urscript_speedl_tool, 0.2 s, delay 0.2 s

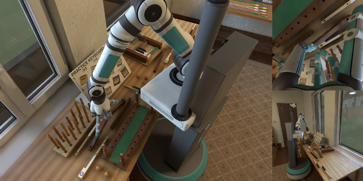R -179 881 538, 0 100 1, -90 0 43, 16, tips 0 -16 146, 111 -36 131, 10 13 147, -9 13 147, -113 -37 129. Base. Camera 1017, 0 77 63, 100 0 0

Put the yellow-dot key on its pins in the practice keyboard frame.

speedl(in_tool([0.014, -0.002, 0.021, 0.02, 0.00, 0.02]), a=5)
rq_move(230)
set_thumb([0.000, 0.000, 0.000])
set_index([0.000, 0.000, 0.000])
set_middle([0.000, 0.000, 0.000])
set_ring([0.000, 0.000, 0.000])
set_little([0.000, 0.000, 0.000])
set_base([0.000, 0.000, 0.00])
